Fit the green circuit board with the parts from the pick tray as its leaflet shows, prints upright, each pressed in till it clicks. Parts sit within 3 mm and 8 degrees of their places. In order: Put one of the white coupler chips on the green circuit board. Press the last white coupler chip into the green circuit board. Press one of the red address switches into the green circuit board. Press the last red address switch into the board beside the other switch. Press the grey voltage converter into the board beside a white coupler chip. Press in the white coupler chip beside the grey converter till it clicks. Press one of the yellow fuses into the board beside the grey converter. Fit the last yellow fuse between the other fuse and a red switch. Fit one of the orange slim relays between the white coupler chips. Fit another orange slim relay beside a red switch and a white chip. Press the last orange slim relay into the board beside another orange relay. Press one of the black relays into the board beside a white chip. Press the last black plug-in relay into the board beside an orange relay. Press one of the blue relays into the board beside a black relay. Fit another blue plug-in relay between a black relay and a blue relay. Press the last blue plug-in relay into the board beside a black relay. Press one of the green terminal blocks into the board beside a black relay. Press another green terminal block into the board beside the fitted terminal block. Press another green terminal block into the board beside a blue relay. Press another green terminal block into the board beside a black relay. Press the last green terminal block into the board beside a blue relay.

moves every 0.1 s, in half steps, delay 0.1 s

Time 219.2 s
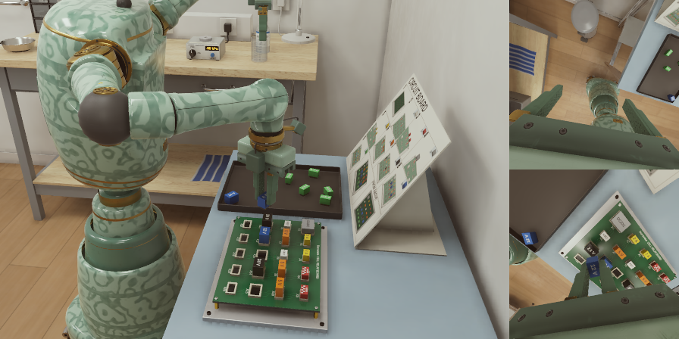C529 R504640460500600500582500443019e437580433 L506589616500600500496500400110e469551677

R491524414497438499500
R495534443497456499500
R497540470500474500500
R499534489500488500500
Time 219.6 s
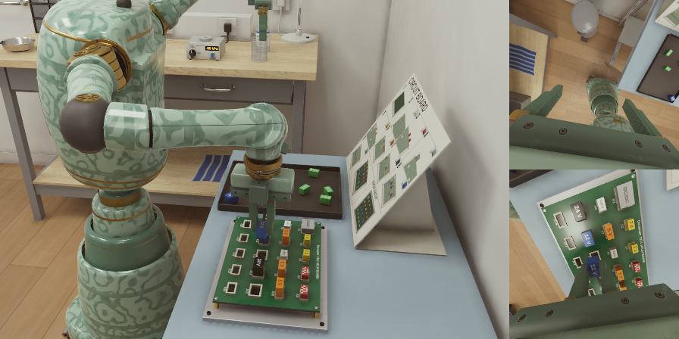C529 R502646442500600500598500482019e432582431 L506589616500600500496500400110e469551677

R499522498
R500510500
hold
hold
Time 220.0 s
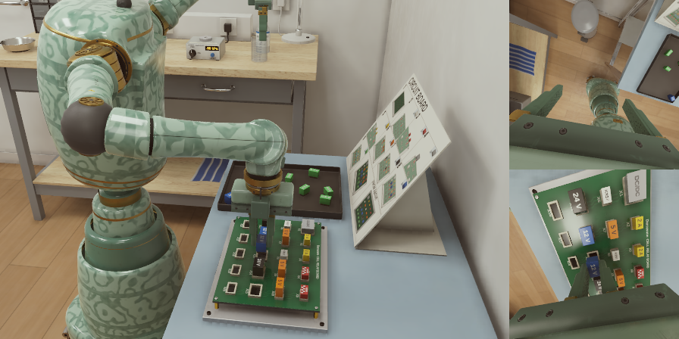C529 R502651441500600500599500487019e432583431 L506589616500600500496500400110e469551677

hold
R500508504
R499514507e507496501
R500514504
R499510498
